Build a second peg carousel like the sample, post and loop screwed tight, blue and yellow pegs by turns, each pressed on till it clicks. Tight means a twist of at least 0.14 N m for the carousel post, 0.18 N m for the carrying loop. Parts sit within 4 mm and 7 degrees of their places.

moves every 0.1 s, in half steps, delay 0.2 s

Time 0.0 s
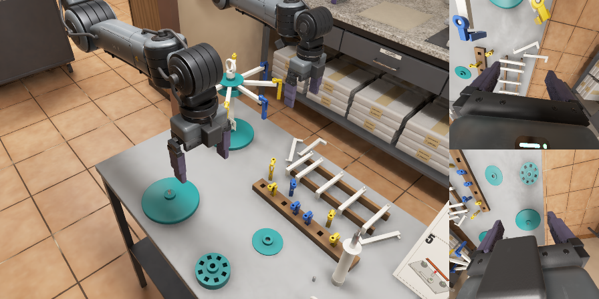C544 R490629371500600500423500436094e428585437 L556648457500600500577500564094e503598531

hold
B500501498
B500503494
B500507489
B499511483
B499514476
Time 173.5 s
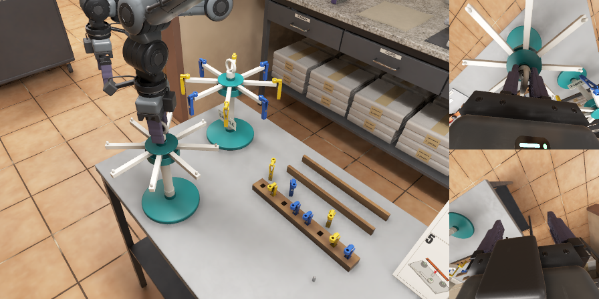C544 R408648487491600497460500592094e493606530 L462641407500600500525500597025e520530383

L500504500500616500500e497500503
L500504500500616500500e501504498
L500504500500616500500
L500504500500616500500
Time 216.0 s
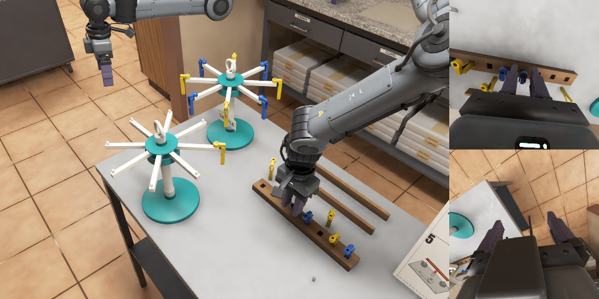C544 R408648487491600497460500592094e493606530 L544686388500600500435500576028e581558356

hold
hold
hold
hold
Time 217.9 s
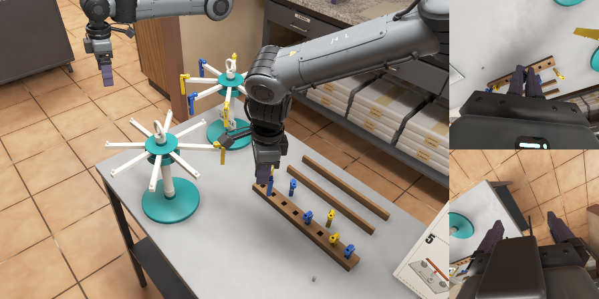C544 R408648487491600497460500592094e493607530 L517653386500600502507498600012e570543355

L400454493501568502500
L402462493501560502500
L412474494501550502500
L440492497499532502500
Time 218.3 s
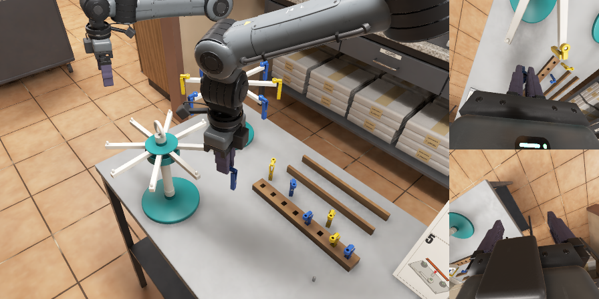C544 R408648487491600497460500592094e493607530 L496642384499600503557497582012e554538359

L470508497499516502500
L490516499
L498512499
L500506500
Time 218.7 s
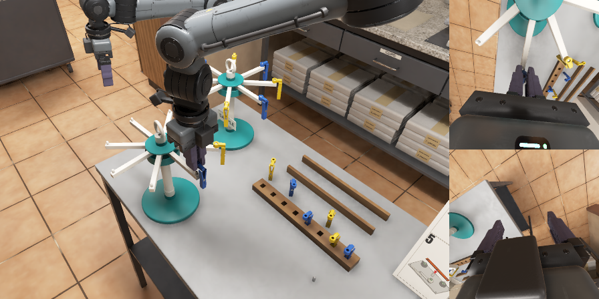C544 R408648487491600497460500592094e493607530 L485641383499600504573498569012e548538361

L501504498
L500502500500502500500
hold
L500500500500500500500
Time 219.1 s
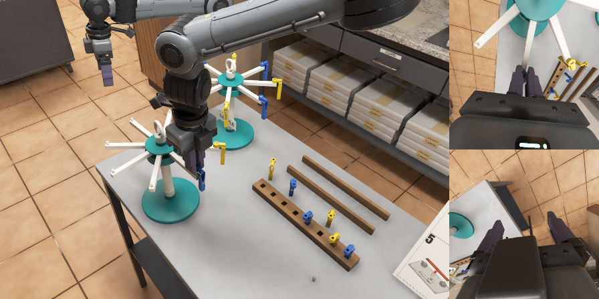C544 R408648487491600497460500592094e493607530 L484643383499600504573498568012e547539362

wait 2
L500502500
L501508498501498498500
L501512498
L502512501
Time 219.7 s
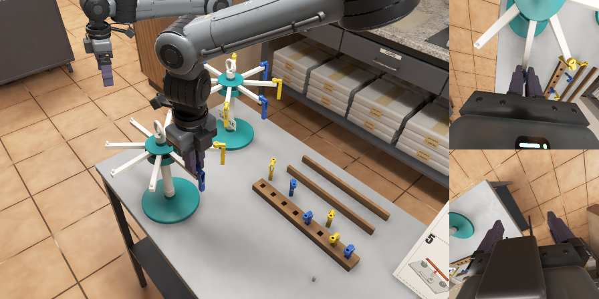C544 R408648487491600497460500592094e493607530 L484643383499600504573498568012e547539362

L502510501
L500510500
L500512500
L500514500
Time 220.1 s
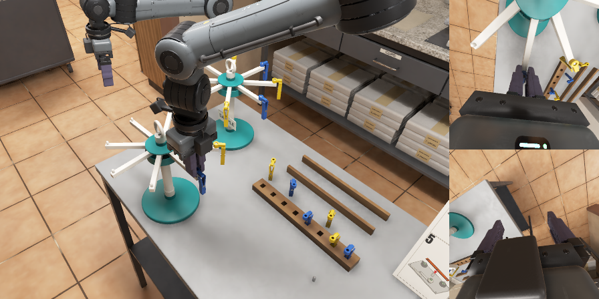C544 R408648487491600497460500592094e493607530 L485646383500600504573497569012e546541362

L499516502e493500504
L499518502
L499514502
hold
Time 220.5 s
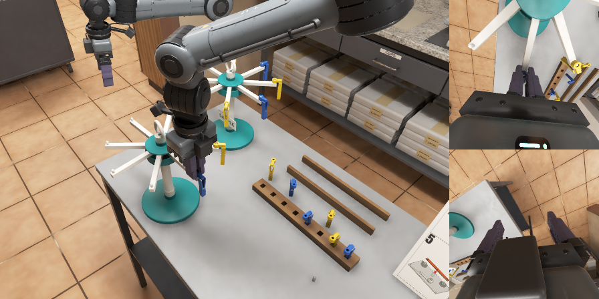C544 R408648487491600497460500592094e493606530 L484648383500600504573497569012e545540363

hold
L501506502
L501502502
L501500502
L501498502500500500516
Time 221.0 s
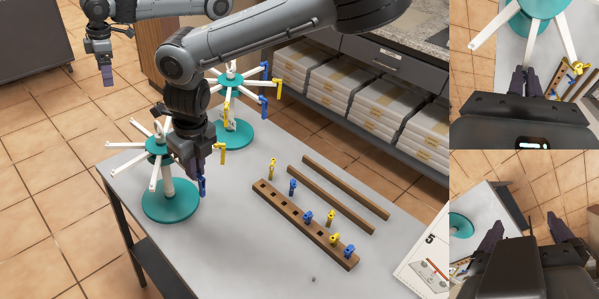C544 R408648487491600497460500592094e493606530 L484648383500600504573497569012e545540363

L500498500
L500498500
hold
hold
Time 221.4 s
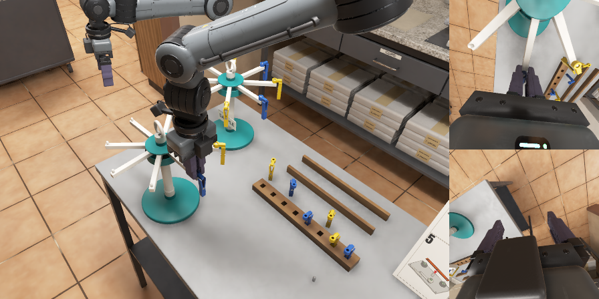C544 R408648487491600497460500592094e493606530 L484647383500600504573498569012e545540363

hold
hold
hold
L500492500
L501482496500498500500
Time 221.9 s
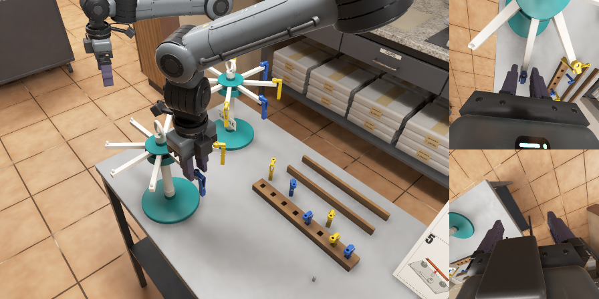C544 R408648487491600497460500592094e493606530 L484647383500600504573498569028e545540363

L510476486500492500500
L527476473500484500500
L556494454499468498500
L579514440499454498500
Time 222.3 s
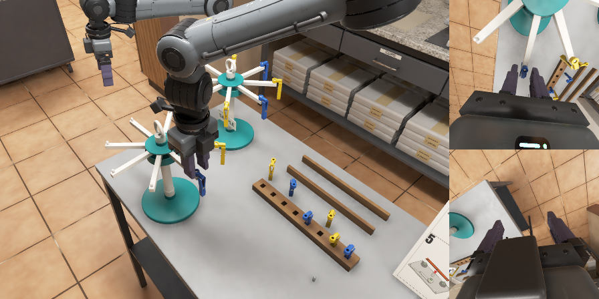C544 R408648487491600497460500592094e493606530 L487642380499600504568498573028e550538360

L596530444499444498500
L606538455499436498500
L607544472499432498500
L608548487499432498500
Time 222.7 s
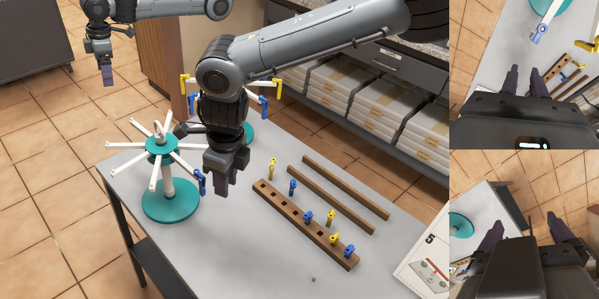C544 R408648487491600496460500592094e493606530 L507648369500600502533498594028e569541355

L608552503499432498500
L606554517498432499500
L601558531498432499500
L594562541498436499500
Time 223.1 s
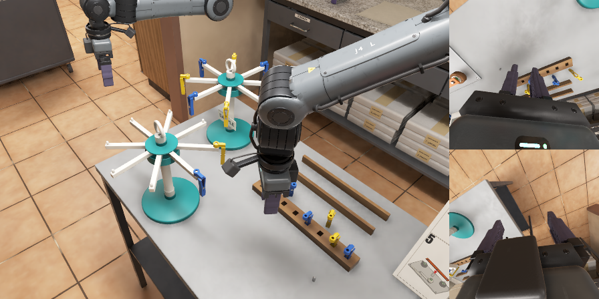C544 R408648487491600496460500592094e493606530 L531659369500600502481499598028e588545354

L580564547498444499500e520514504
L566564545498452499500e503518503
L537552530498468499500
L516538515500484500500
